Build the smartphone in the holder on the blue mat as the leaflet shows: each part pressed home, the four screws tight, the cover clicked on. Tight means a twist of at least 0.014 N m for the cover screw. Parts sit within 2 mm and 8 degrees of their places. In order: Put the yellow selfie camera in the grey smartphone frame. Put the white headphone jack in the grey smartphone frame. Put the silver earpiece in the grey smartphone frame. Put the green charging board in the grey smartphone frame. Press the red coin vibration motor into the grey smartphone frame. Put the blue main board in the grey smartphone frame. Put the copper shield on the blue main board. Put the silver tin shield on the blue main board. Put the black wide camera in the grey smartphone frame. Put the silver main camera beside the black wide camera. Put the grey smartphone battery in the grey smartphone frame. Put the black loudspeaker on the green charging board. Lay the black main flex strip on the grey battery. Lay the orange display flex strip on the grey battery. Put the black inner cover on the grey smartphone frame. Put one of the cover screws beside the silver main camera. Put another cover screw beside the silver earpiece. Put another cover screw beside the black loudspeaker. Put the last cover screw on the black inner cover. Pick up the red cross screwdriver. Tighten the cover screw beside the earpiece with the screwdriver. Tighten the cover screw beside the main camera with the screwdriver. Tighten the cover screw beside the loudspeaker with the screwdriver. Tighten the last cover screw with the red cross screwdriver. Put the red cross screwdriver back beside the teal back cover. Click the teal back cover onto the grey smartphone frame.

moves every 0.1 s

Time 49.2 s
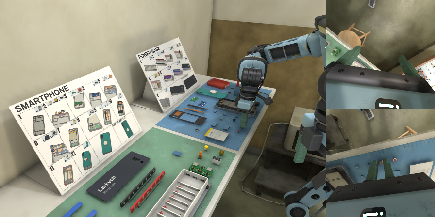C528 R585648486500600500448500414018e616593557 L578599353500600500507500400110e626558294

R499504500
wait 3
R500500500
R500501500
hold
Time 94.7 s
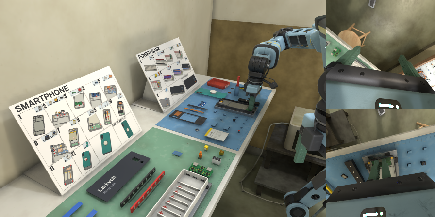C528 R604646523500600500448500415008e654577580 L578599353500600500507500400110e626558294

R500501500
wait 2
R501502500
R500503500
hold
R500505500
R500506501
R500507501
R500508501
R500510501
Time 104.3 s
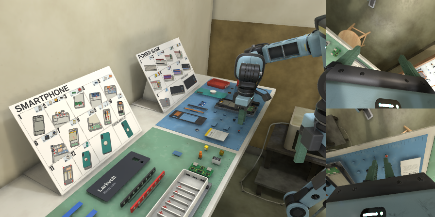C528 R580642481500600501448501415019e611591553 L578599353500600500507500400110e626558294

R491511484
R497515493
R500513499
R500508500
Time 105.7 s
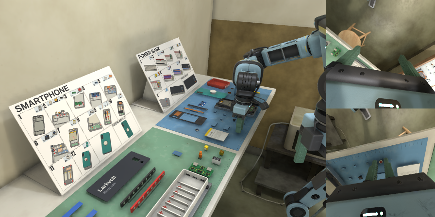C528 R578649479500600500449500414019e610595549 L578599353500600500507500400110e626558294

hold
hold
R500500500500500500497
hold
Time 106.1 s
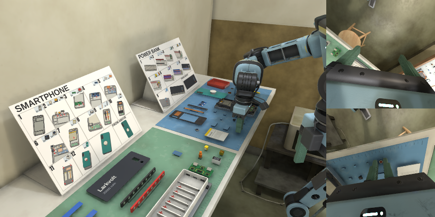C528 R578649479500600500449500414016e610595549 L578599353500600500507500400110e626558294

R500500500500500500497
hold
R500500500500500500497
hold
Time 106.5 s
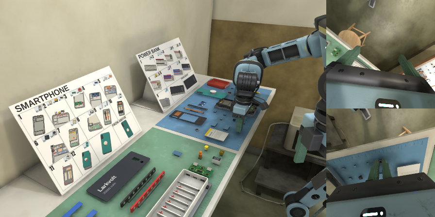C528 R578649479500600500449500414010e610595549 L578599353500600500507500400110e626558294

R500500500500500500497
hold
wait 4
R500501500500500500506
hold
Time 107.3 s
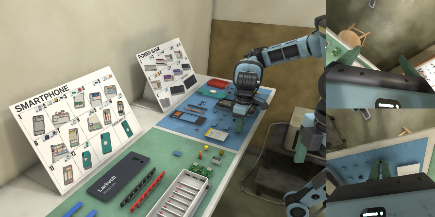C528 R578649479500600500449500414014e610595549 L578599353500600500507500400110e626558294

hold
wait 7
R500501500
hold
hold
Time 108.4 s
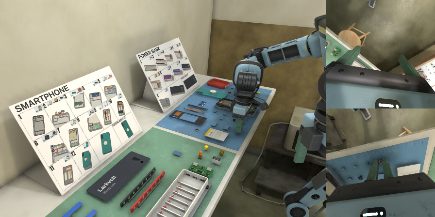C528 R578649479500600500449500414015e610595549 L578599353500600500507500400110e626558294

hold
R500500500500500500497
hold
hold
R500500500500500500497
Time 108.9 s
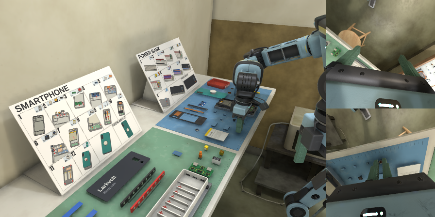C528 R578649479500600500449500414010e610595549 L578599353500600500507500400110e626558294

hold
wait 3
R500497500
R500493500
R500488500
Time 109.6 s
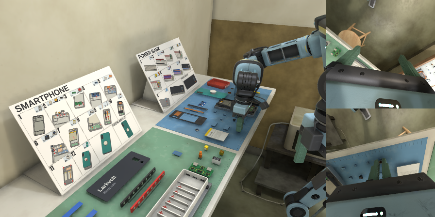C528 R578648479500600500449500414009e610594549 L578599353500600500507500400110e626558294

R502485502
R506484510
R510486519
R514492528
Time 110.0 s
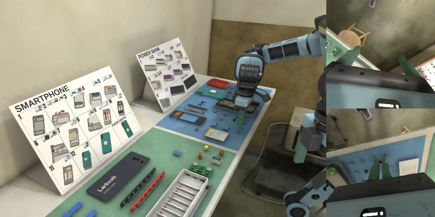C528 R581641483499600500449500414009e612591554 L578599353500600500507500400110e626558294

R517497534
R518499536
R518500536
R518500535
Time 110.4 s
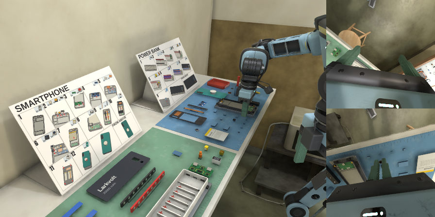C528 R588640498499600500449499414009e625587566 L578599353500600500507500400110e626558294

R519500536
R519500536
R519500535
R519501535501501499500
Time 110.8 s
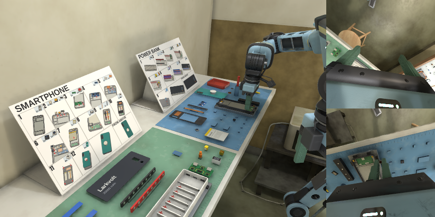C528 R597640514500600500449500414009e642581576 L578599353500600500507500400110e626558294

R518502534
R517501532
R516502528
R511505519
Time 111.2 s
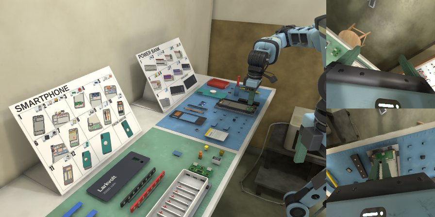C528 R604641528500600500448500414009e658573581 L578599353500600500507500400110e626558294

R507509511
R503509506
R500507502500500500500
R500504500
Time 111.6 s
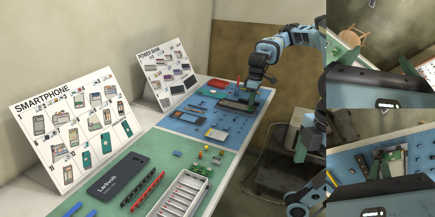C528 R606644531500600500448500414009e661572582 L578599353500600500507500400110e626558294

hold
R500500500
hold
hold
hold
hold
R500501500
hold
hold
hold
hold
R500501501
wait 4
R499501501
hold
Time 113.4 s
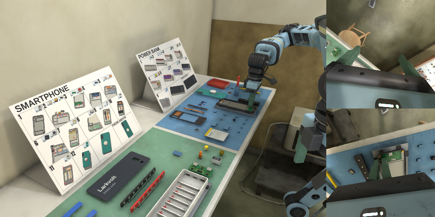C528 R606645531500600500448500414009e661572582 L578599353500600500507500400110e626558294

R499502501
hold
hold
hold
R500502501
hold
hold
hold
hold
hold
hold
R500501501
hold
hold
R501500500
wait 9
R499501499
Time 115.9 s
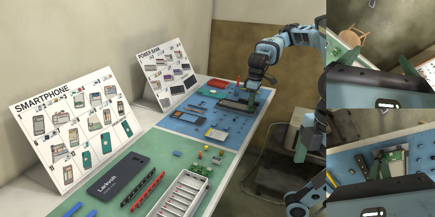C528 R606645531500600500448500414009e661572582 L578599353500600500507500400110e626558294

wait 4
R500500500
hold
hold
R500500500500500500505
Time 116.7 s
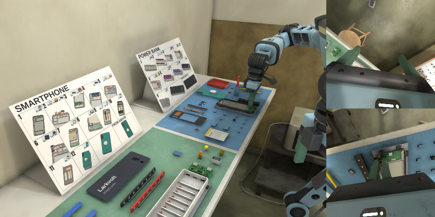C528 R606645531500600500448500414009e661572582 L578599353500600500507500400110e626558294

hold
hold
hold
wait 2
R500500499500500500496
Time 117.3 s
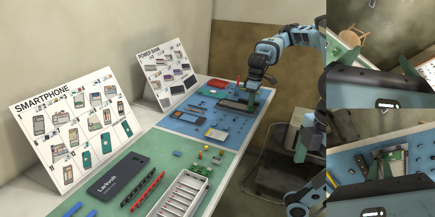C528 R606645531500600500448501414014e661572582 L578599353500600500507500400110e626558294

R500499499
R499499498500500500497
R498499497
R498500497500500500497
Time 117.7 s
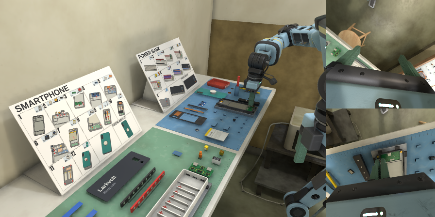C528 R606644530500600500448501414000e660573582 L578599353500600500507500400110e626558294

hold
R499501499
R500502500
R500503500
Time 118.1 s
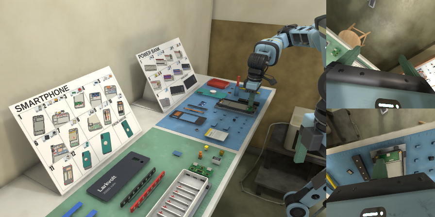C528 R605645529500600501448501414000e659573582 L578599353500600500507500400110e626558294

R500503500
R500503500
R501503500
R501502500
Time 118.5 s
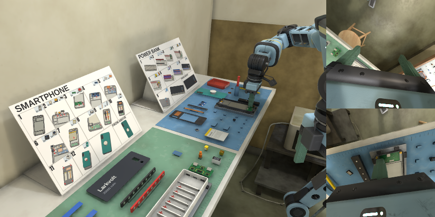C528 R605646529500600501448501414000e659574581 L578599353500600500507500400110e626558294

R501503500
R500505500
R500506501
hold
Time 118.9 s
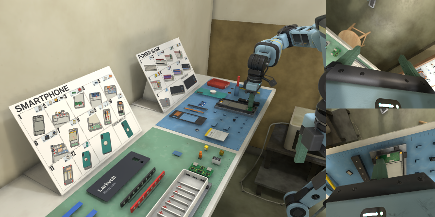C528 R605646529500600501448501414000e659574581 L578599353500600500507500400110e626558294

hold
hold
R501504501
R501503501
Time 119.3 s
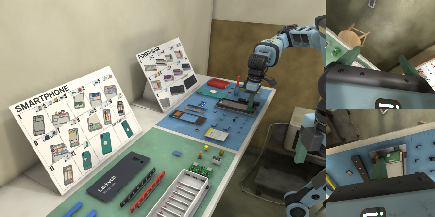C528 R605646529500600501448501414000e659574581 L578599353500600500507500400110e626558294

R501502501
R500501501
hold
hold
R500499500
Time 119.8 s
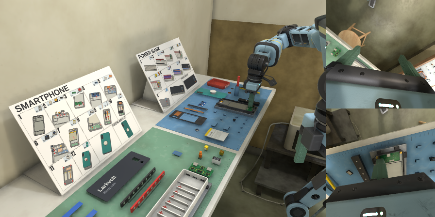C528 R605646529500600500448500414000e659574581 L578599353500600500507500400110e626558294

R500498500
R500494500
R500491500
R497489501500501500500
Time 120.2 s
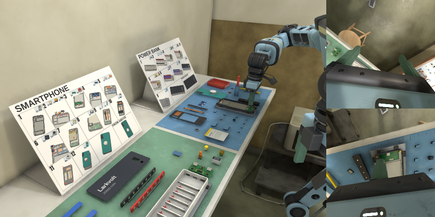C528 R605644529500600500448500414000e660573582 L578599353500600500507500400110e626558294

R494489502500503500500e497494501
R489493504500508500500
R484497506500513500500
R481499507500516500500
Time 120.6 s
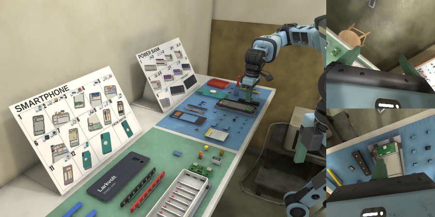C528 R601640531500600501439500421000e657572582 L578599353500600500507500400110e626558294

R480500508500517500524
R480500507500517500500
R481500507500517500500
R482500507500516500500
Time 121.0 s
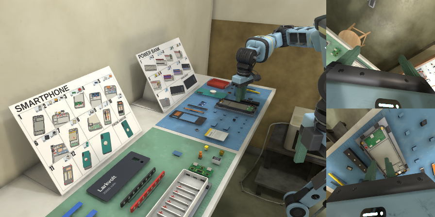C528 R592640534501600500420501439024e653574581 L578599353500600500507500400110e626558294

R481500507500516501500
R481500506500517501500
R481499506500517500500
R481499506500516500500
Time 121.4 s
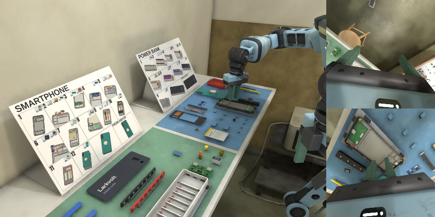C528 R584640537500600500408500461024e648576579 L578599353500600500507500400110e626558294

R481500507500516500500
R481500507500517500500
R481500507500517500500
R480500506500516500500
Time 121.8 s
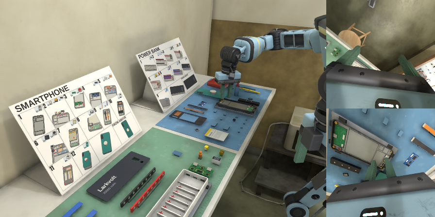C528 R576640540501600500401501486024e643578578 L578599353500600500507500400110e626558294

R481500507501516500500
R481501508501517501500
R481501508500516501500
R481500507500516500500e488499495
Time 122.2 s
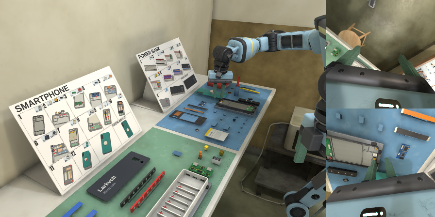C528 R567640544500600500401500511024e637579575 L578599353500600500507500400110e626558294

R481499506500517500500
R481499506500517500500
R481501507500516500500
R480501507501516501500
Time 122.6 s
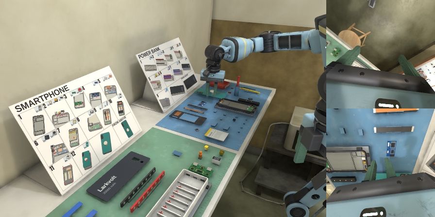C528 R559640547501600500407501536024e631580572 L578599353500600500507500400110e626558294

R481502507501516501500
R483506505500513500500
R486511505500509500500
R492514504500505500500
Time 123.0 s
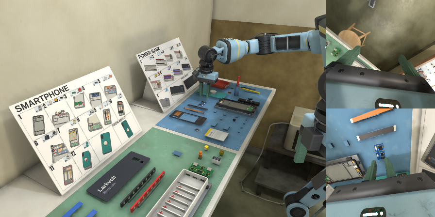C528 R551643549501600500415501553024e626582569 L578599353500600500507500400110e626558294

R497515502
R500513501
R500510500
R500506499
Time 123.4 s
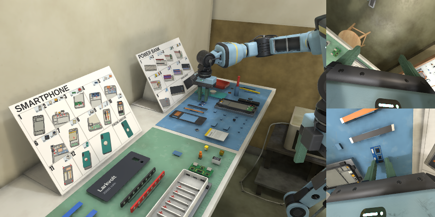C528 R551648550501600500416501555024e625584568 L578599353500600500507500400110e626558294

R500504499
hold
hold
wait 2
R500501500
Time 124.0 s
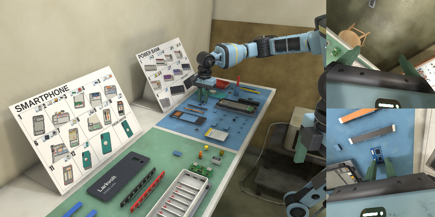C528 R551649550500600500416500554024e625584567 L578599353500600500507500400110e626558294

R500503500
R501504500
R501503500501500501500
hold
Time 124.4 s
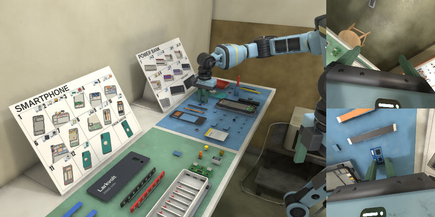C528 R551651550500600501416499554024e625585567 L578599353500600500507500400110e626558294

hold
hold
R499500501
hold
hold
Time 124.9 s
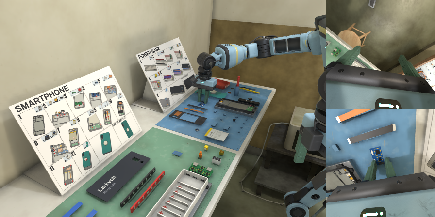C528 R551651550500600501416499554024e625585567 L578599353500600500507500400110e626558294

R499501500500500500497
hold
R499501500500500500497
R500501500500500500497
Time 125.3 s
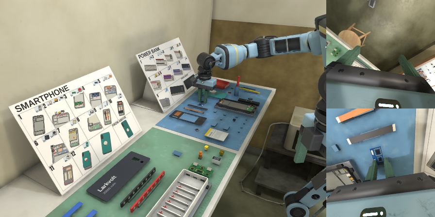C528 R551651550500600501416500554020e625585567 L578599353500600500507500400110e626558294

R500501500500500500497
R500501501500500500497
R500501501500500500497
R500500500500500500497
